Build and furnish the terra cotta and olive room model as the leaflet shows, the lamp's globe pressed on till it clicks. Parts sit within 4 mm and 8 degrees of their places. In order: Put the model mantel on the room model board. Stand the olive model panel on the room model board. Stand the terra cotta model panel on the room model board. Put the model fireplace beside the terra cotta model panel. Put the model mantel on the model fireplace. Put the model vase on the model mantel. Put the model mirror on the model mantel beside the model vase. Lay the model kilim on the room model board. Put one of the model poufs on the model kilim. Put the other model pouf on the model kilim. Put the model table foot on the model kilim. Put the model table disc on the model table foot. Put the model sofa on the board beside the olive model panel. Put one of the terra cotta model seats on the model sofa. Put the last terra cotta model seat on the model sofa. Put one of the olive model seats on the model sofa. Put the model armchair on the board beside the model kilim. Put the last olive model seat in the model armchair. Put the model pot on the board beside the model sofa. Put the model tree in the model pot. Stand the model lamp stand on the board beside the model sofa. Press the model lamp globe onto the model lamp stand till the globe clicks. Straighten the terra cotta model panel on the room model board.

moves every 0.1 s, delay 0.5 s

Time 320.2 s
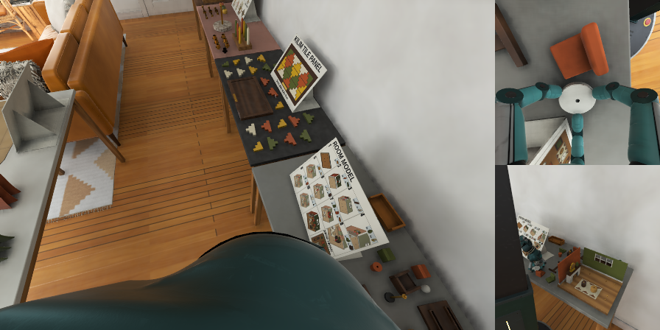C556 R564728273500600499414500551050t500465642i529517640m472516640e500649243

R500501500500500499500
R500503500498500497500
R499505500498499496500
R500505500i494495498m504497499
R500505500500500500500i494495498
R500504500i494495498
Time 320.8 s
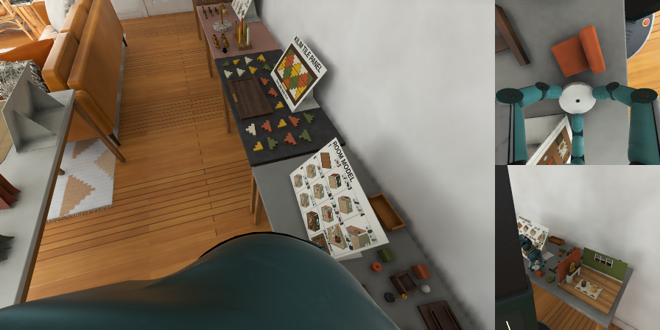C556 R564727273501600499414501551050t500465642i529517640m472516640e499649243

R500504500i494495497m505497498
R500504500i494495497
R499505500i494495497m504497498
R499505500t500506496i494495495m505496496
R500500500i494495495
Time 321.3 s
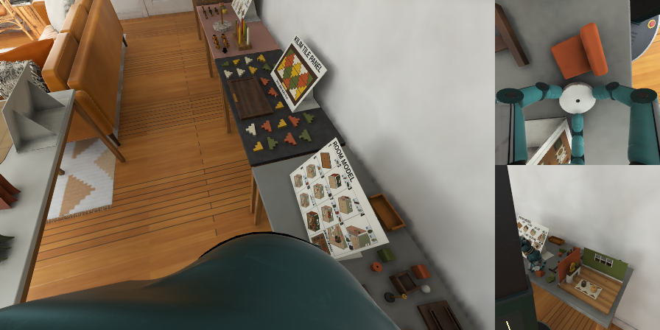C556 R564729273504600498414504551050t500465642i529517641m472516640e500649243

Ri494495496
Ri494495497
Ri494495497
Ri494495498m505496498
Ri494495498
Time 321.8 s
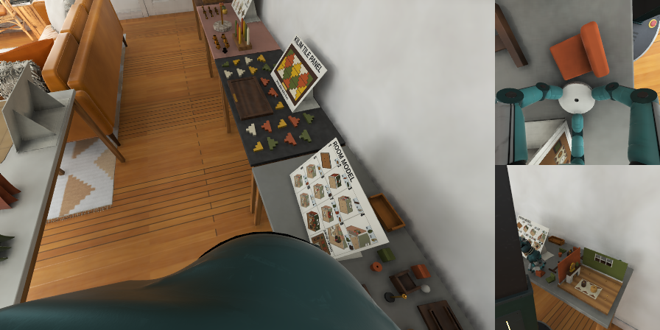C556 R564730273504600498414505551049t500466640i528516639m473516639e500649243

Ri495495498
R500498500i495495497m505496498
R499497500i495495497m505496498
R499495500i495495497m505496498
R499494500i495495497m505496498
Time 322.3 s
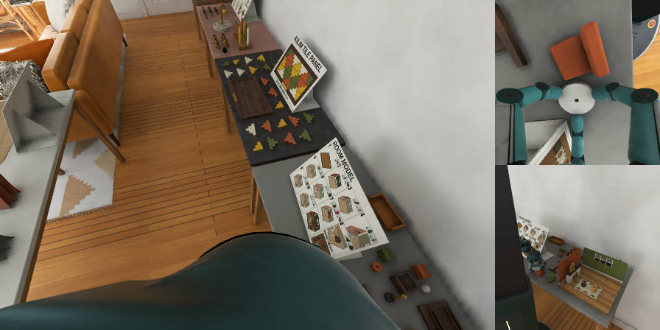C556 R564730273504600498414504551049t500466640i528516639m472516639e500649243

R500493500i495495497m505496498
R500493500i495495497m505496498
R500495500i495495497
Ri495495497m505496497
Ri495495497m505496497
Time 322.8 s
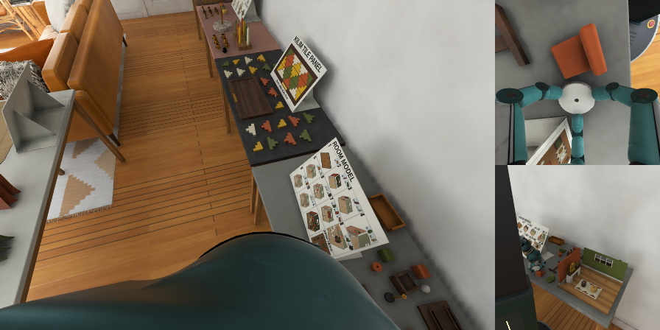C556 R563728273504600498414504551049t500466640i528516639m473516639e499649243

Ri495495497m505496497
R500499500i495495497m505496498
R500493500i495495497m505496498
R501485499500501499500i495495497m505496498
R502478496502502497500i495495497m505496498
R504474491504502495500i495495497m504496498
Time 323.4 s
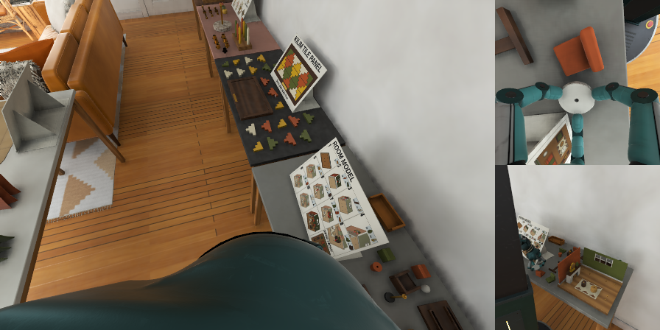C556 R563726273504600498414504551049t500466640i528516639m473516639e499649242

R504472484504504495500i495495497m504496498
R506470479503506495500i495495497m504496498
R508470474502507495500i495495497m504496498
R511471471501508496500i495495497m504496498
R512471469500509496500t500507497i495494497m504496498
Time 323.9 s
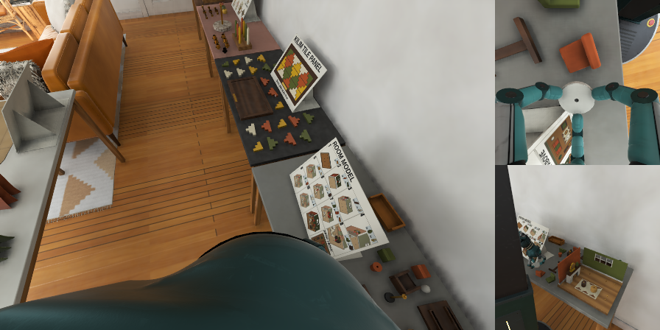C556 R564717271508600501415506553049t500466640i528516639m473516639e495648239

R513471467500510496500i495494497m504496498
R513473466500510496500i495494497m504496498
R514475466499510496500i495494497m504496498
R515475466498509495500i495494497m504496498
R516476466498509495500i495494497m504496498
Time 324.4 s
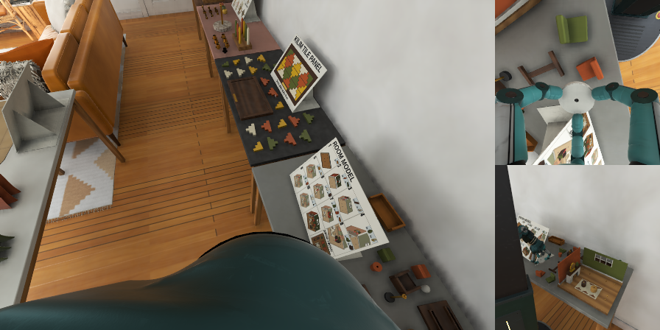C556 R569700257516599503424511564049t500466640i528516639m472516639e487647238

R516478465498509496500i495494497m504496498
R516481463498508496500i495494497m504496498
R517484462497508496500i495494497m504496497
R518488461497507497500i495494497m504496497
R518495461497506499500i495495497m504496498
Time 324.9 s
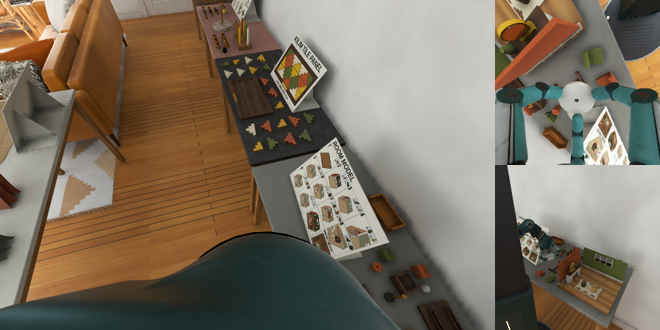C556 R577686238525597499438517577049t500466640i528516639m472516639e489648244

R518502460497506500500i495495497m504496498
R519510461498505502500i495495497m504496498
R519517464499504503500i495495497m504496498
R517523467500503504500i495495497m504496498
R515526469501502506500i495495497m504496498
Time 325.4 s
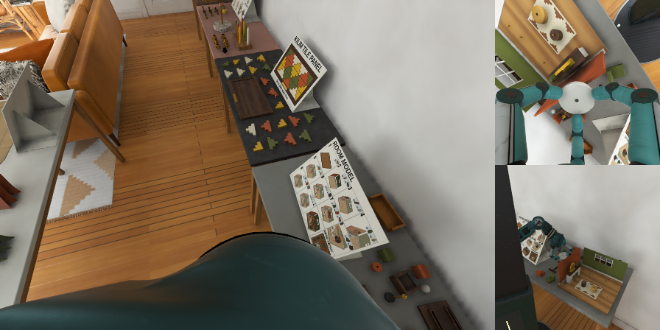C556 R587679217529595491450523584049t500466640i528516639m472516639e500649246

R514528472502501506500i495495497m505496498
R514529476503500506500i495495497m505496498
R512530480503500507500i495495498m505496498
R510529484504501508500i495495498m505496498
R507527489504501509500i495495498m505496498
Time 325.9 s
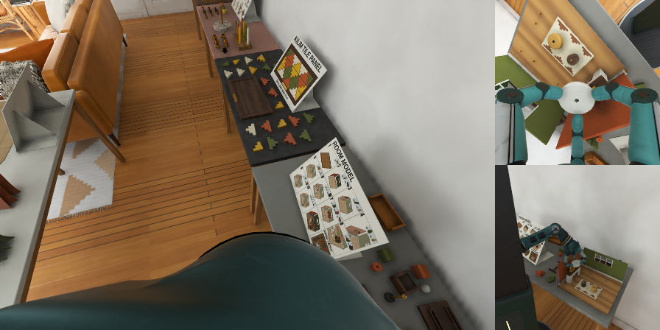C556 R596689197521597489454519587049t500466640i528516639m472516639e515648241

R505524492504500508500i495495497m505496498
R503522496i495495497m505496498
R501519499501500501500i495495497m505496498
R499511501i495495497m505496497
R499503501i495495497m505496497
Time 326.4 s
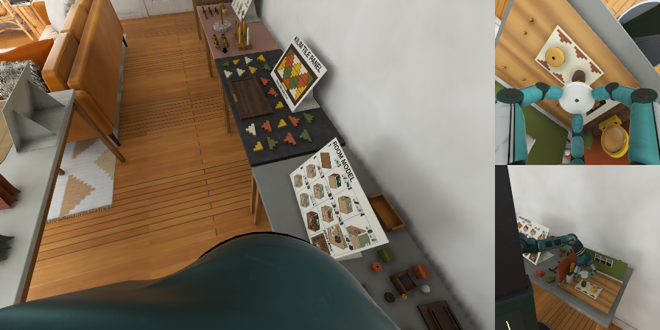C556 R601704187506600497453506588049t500467640i528516639m472516639e530643232

Ri495495497m505496497
Ri495495497m505496498
Ri495495497m505496498
R498502500i495495497m505496498
R497504500500500499500i495495498m505496498
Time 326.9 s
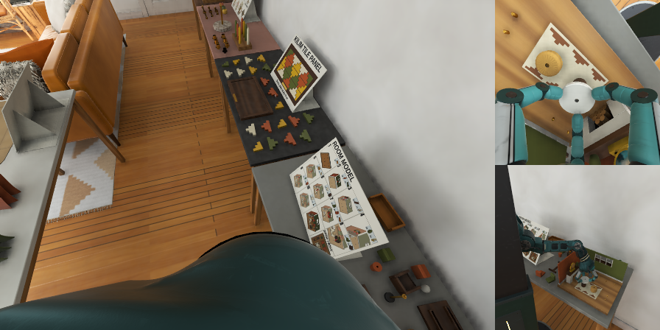C556 R602712186502600500453501588049t500466640i528516639m472516639e534641230

R497504500i496495498m505496498
Ri496495497m505496497
Ri495495497m505496497
Ri495495497m505496497
Ri495495497m505496497
Ri495495498m505496498
